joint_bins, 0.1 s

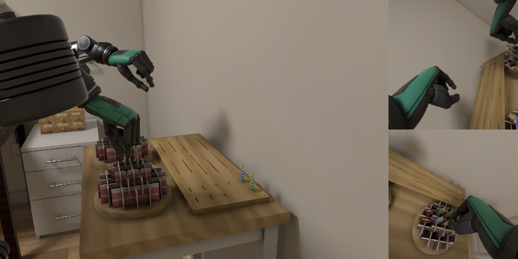R joints 117 24 -94 120 65 -94 110, 455 18 109, 4 6 -100, 97 -23 2, 0, tips 15 38 125, 17 51 125, 7 44 68, -10 41 61, -22 40 55. L joints 102 88 -78 116 117 -32 -42, 552 255 217, 57 -21 -80, -44 74 -51, 4, tips 15 -33 124, 16 -61 126, 6 -44 74, -10 -40 66, -21 -39 59. Torso joints 179. Base. Camera 399 -671 355, 29 92 -28, 95 -30 -1

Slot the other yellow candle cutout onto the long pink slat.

127 128 127 128 127 128 128 0 128 128 128 128 128 128 128 128 128 128 128 128 128 128 128 128 128 128 128 128 128 128 12 128 128 128 128 128 128 128 128 128 128 128 128 128 128 128 128 128 128 128
